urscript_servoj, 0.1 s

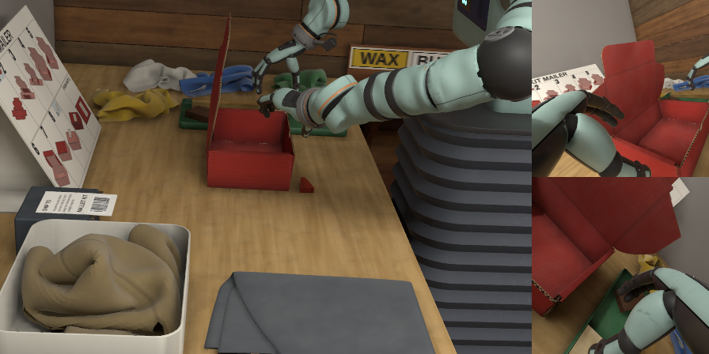R joints 77 69 -106 128 42 -70 124, 412 -220 106, 0 0 -100, 100 0 0, 66, tips 12 0 105, 18 79 105, 4 79 105. L joints 47 75 -72 114 -12 8 111, 423 147 166, -5 -66 -75, -82 46 -35, 62, tips 12 -2 105, 18 -77 105, 3 -76 105. Torso joints 313. Base. Camera 569 1490 645, -8 -91 -40, -100 5 7
servoj([1.3524, 1.1998, -1.8560, 2.2283, 0.7289, -1.2145, 2.1712]) # right
rq_move(45) # right
set_thumb([0.012, 0.000, 0.105]) # right
set_index([0.018, 0.079, 0.105]) # right
set_middle([0.004, 0.079, 0.105]) # right
servoj([0.8191, 1.3036, -1.2544, 1.9821, -0.2028, 0.1458, 1.9453]) # left
rq_move(58) # left
set_thumb([0.012, -0.002, 0.105]) # left
set_index([0.018, -0.077, 0.105]) # left
set_middle([0.003, -0.076, 0.105]) # left
set_torso([0.313])
set_base([0.000, 0.000, 0.0000])

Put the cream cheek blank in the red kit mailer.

servoj([1.2882, 1.2589, -1.8931, 2.1969, 0.6003, -1.1123, 2.1453]) # right
rq_move(46) # right
set_thumb([0.012, 0.000, 0.104]) # right
servoj([0.9233, 1.2967, -1.3800, 1.9803, -0.2630, 0.1610, 1.9323]) # left
set_middle([0.003, -0.077, 0.105]) # left
set_torso([0.318])
set_base([0.000, 0.000, -0.0001])
